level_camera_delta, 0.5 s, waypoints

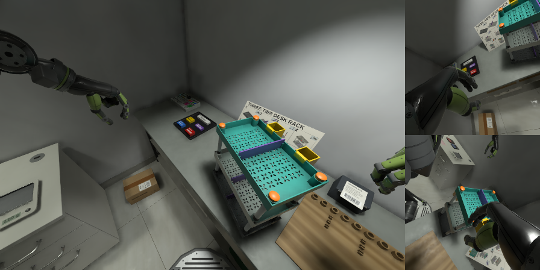R 375 251 117, -2 100 5, -90 -4 43, 27, tips 15 26 124, 24 67 126, 6 67 126, -10 40 66, -21 39 59. L -270 249 348, 0 100 0, -64 0 -77, 26, tips 15 -26 124, 24 -67 125, 6 -67 125, -10 -41 66, -21 -39 59. Base. Head 0 43. Camera 687, 0 68 73, 100 0 0

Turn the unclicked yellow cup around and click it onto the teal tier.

R502500495499501499499t500500500m500500500r500500500l501500500 L500500501500500500501t500500500i500500500m500500500r500500499l501500499 B500500500 E501500
